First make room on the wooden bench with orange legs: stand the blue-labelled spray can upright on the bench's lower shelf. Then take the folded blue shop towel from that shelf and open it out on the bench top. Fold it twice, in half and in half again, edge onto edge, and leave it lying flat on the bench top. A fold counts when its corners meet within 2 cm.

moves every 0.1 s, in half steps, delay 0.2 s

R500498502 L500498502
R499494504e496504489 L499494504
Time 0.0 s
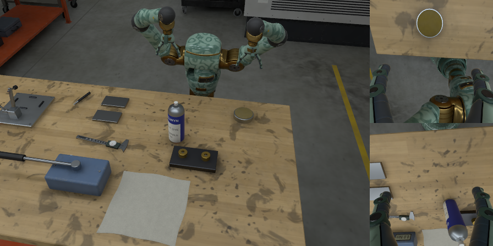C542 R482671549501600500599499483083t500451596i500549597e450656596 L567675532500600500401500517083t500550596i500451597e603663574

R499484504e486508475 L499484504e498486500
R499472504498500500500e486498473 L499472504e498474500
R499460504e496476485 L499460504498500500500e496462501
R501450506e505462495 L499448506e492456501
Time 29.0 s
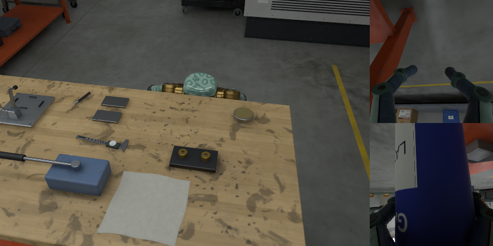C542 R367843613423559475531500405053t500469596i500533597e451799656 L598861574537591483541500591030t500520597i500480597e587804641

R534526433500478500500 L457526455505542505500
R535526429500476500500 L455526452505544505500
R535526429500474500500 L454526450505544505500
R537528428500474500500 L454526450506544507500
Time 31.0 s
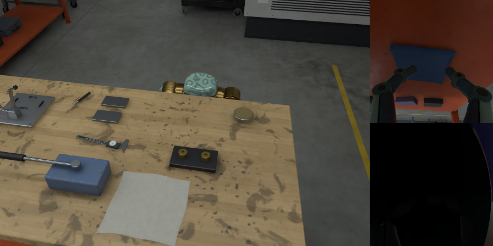C542 R413870545467557425592501460000t500488592i500499586e445816630 L547882524495594466599500487030t500520597i500480597e585826588

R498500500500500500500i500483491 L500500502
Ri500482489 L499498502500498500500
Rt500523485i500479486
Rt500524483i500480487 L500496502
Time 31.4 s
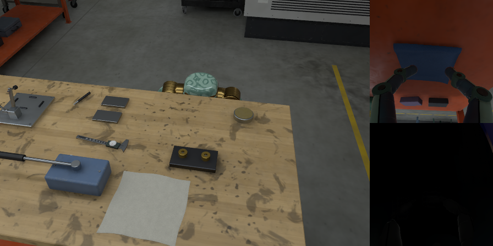C542 R416869542471560426593501464000t500492594i500498587e443815629 L545883523494594465598500483030t500520597i500480597e584827586

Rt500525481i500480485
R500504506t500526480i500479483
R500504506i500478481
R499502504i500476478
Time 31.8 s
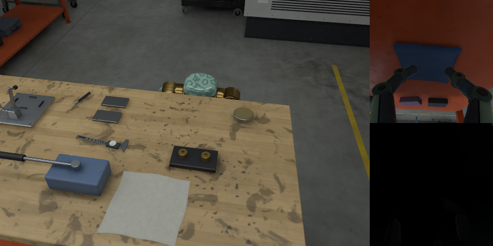C542 R415869542471559424593500464000t500492595i500497589e443815629 L545883523494594465599500483030t500520597i500480597e584827587

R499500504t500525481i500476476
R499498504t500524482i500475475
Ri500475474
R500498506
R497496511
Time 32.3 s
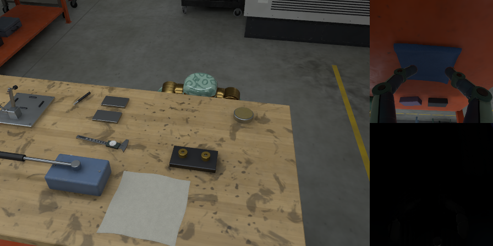C542 R415868542471558424593500464000t500493595i500498591e443815629 L545883523494594465599500483030t500520597i500480597e584827587

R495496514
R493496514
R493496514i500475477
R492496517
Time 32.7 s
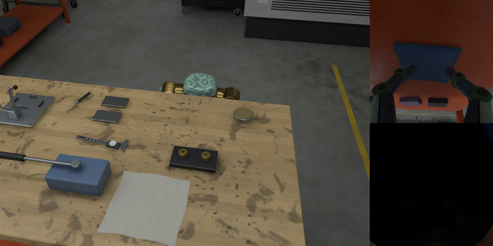C542 R414868544470558424593500464000t500493595i500498591e443815631 L545883523494594465599500483030t500520597i500480597e584827587

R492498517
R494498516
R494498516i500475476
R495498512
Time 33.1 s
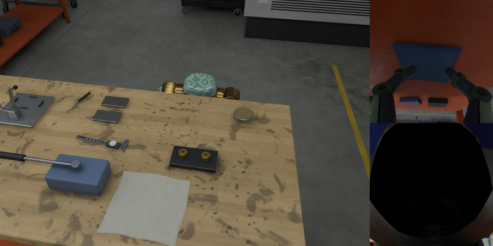C542 R412868547470558424593500464000t500493595i500498592e442813633 L545883523494594465599500483030t500520597i500480597e584827587

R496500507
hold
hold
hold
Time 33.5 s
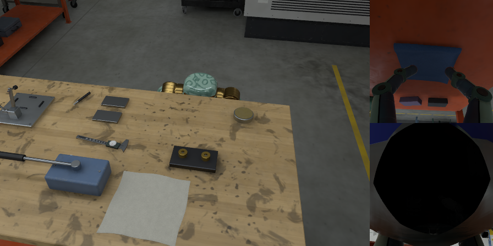C542 R411868549470558424593500464000t500493595i500498592e442811634 L545883523494594465599500483030t500520597i500480597e584827587

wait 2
Rt500523484i500476479
Rt500507498i500493497
Rt500476506i500529510
Rt500457502i500551506
Rt500460500i500554501
Rt500475495i500540491
Ri500514495
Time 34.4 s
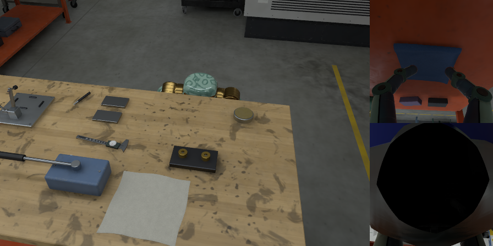C542 R411868549470559425593500464033t500474601i500518601e442811634 L545883523494594465599500483030t500520597i500480597e584827587

Rt500498499i500502499
hold
Rt500501500i500496501
hold
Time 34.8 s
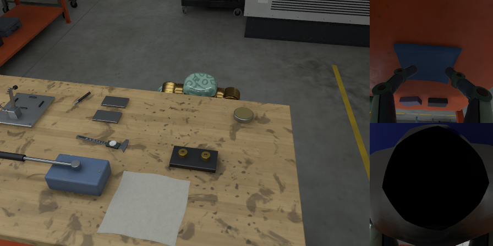C542 R411868549470559425593501464083t500450597i500553596e442811634 L545883523494594465599500483030t500520597i500480597e584827587

hold
R501496506
R502492510
R506486515
R510482522
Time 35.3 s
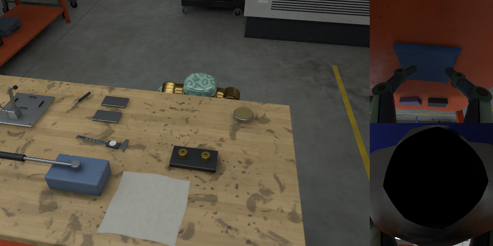C542 R411868550470558425593501464083t500451597i500549597e442811635 L545883523494594465599500483030t500520597i500480597e584827587

R513482528
R515486533
R514494540
R516502545
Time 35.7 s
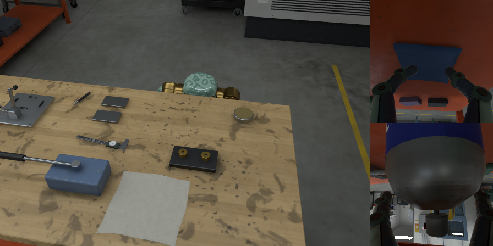C542 R413865554470558425593500464083t500451597i500549597e443809639 L545883523494594465599500483030t500520597i500480597e584827587

R518504547
R518506547500498500500
R518506547
R515506544
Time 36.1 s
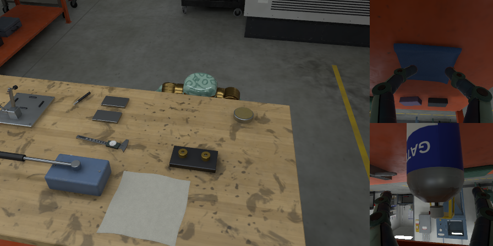C542 R416865563470559425593500464083t500451597i500549597e447807647 L545883523494594465599500483030t500520597i500480597e584827587

R513504534
R508502523
R505500511500500498500
hold
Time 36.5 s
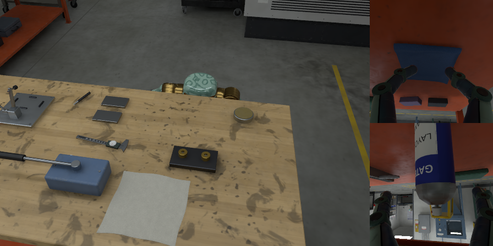C542 R420866572471559424593500465083t500451597i500549597e451804652 L545883523494594465599500483030t500520597i500480597e584827587

hold
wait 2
R500500500
hold
hold
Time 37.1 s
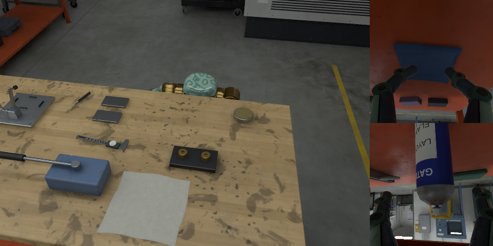C542 R420866573472559424593500465083t500451597i500549597e452803653 L545883523494594465599500483030t500520597i500480597e584827587

hold
R497504495
R495510487
R494516477
R492524467
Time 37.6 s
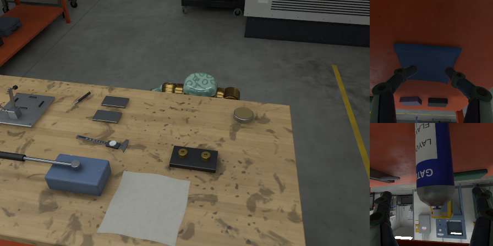C542 R420867573472559424594500465083t500451597i500549597e451804652 L545883523494594465599500483030t500520597i500480597e584827587

R488528462500500502500
R488530460
R490530461
R491526465
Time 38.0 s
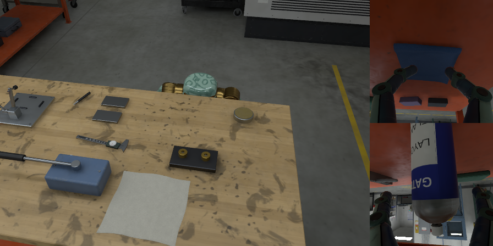C542 R418872566471559424593500465083t500451597i500549597e450809646 L545883523494594465599500483030t500520597i500480597e584827587

R493518473
R496512483
R498506492
hold
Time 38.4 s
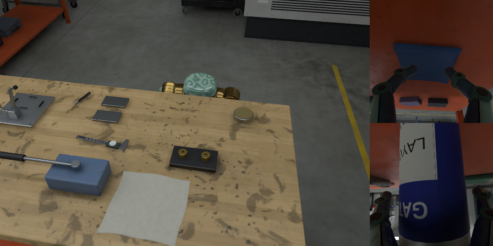C542 R416878559471559424593500464083t500451597i500549597e448814637 L545883523494594465599500483030t500520597i500480597e584827587

hold
Rt500503500i500495500
Rt500505500
Ri500495500
Rt500504500i500496500
Rt500503500i500495500
Rt500503500
Rt500503500i500496500
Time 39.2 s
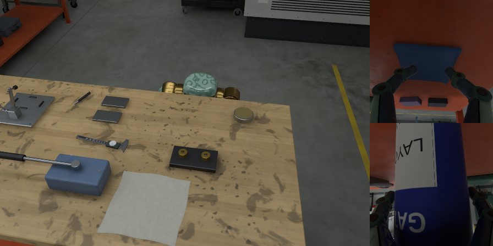C542 R415879558471559424593500465073t500457597i500541597e448815636 L545883523494594465599500483030t500520597i500480597e584827587

Rt500503500i500495500
hold
Rt500503500i500495500
Rt500498500i500499500
Rt500507500i500486500
Rt500519499i500469495
Rt500532494i500455484
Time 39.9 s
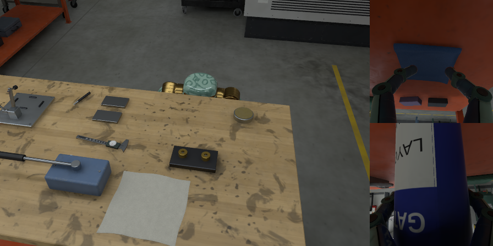C542 R415879558471559424593500465063t500462597i500536597e448815636 L545883523494594465599500483030t500520597i500480597e584827587

Rt500533493i500454481
Rt500534491i500453477
hold
hold
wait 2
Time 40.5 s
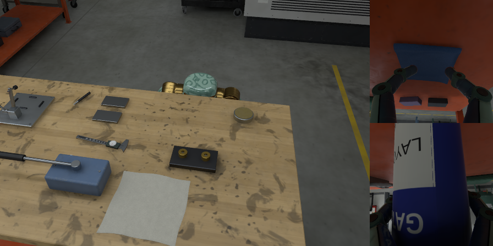C542 R415879558471559424593500464056t500466597i500533597e448815636 L545883523494594465599500483030t500520597i500480597e584827587

R500492498
R500486492
R498482478
R495484466
R493488458
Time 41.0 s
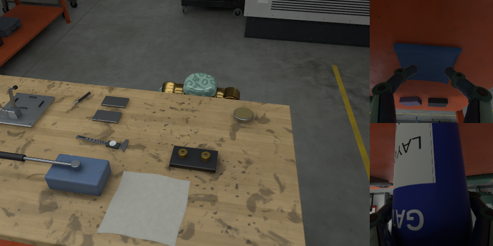C542 R415878556471559424593500464056t500466597i500533597e447815636 L545883523494594465599500483030t500520597i500480597e584827587

R492492453
R492496453
R491498459
R494504470
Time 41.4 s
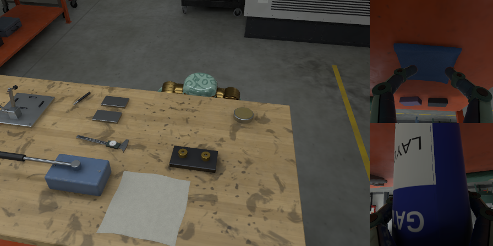C542 R414876548471559424593500465056t500466597i500533597e445816630 L545883523494594465599500483030t500520597i500480597e584827587

R497508482
R500508492
R501504498
R502500500
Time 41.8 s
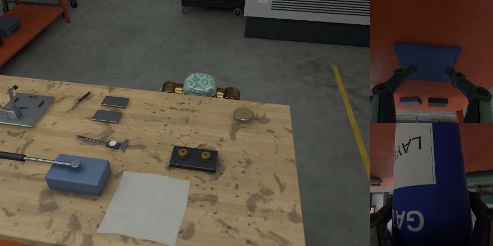C542 R412878541471559424593500464056t500466596i500533597e443817623 L545883523494594465599500483030t500520597i500480597e584827587

hold
hold
hold
R500498500t500526496i500461487
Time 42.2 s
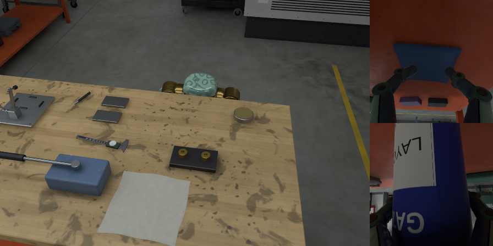C542 R413879541471559424593500465056t500466596i500533597e444818622 L545883523494594465599500483030t500520597i500480597e584827587

Rt500509500i500485499
R500498502t500499500i500501500
Rt500497500i500503500
Rt500495500i500504500
Rt500486499i500515500
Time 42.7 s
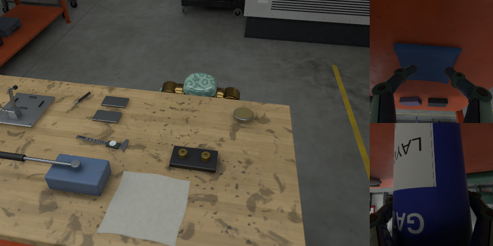C542 R413879540471559424593500465058t500465596i500534597e444818622 L545883523494594465599500483030t500520597i500480597e584827587

Rt500487500
Rt500492500i500510499
Rt500498500i500502499
hold
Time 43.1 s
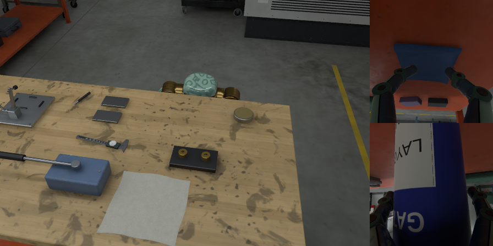C542 R413879541471559424593500465083t500452596i500547597e444818622 L545883523494594465599500483030t500520597i500480597e584827587

hold
hold
R504492507 L499504496
R506486515 L498512490
R509478527 L496520483
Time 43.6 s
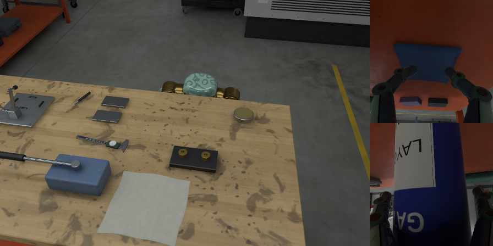C542 R413879541471559424593500464083t500450596i500549596e444818622 L545883522494594465599500483030t500520597i500480597e584827587

R513470536 L492526477
R517464541 L491532471
R518464545 L490534470
R518464547 L491534471498502499500
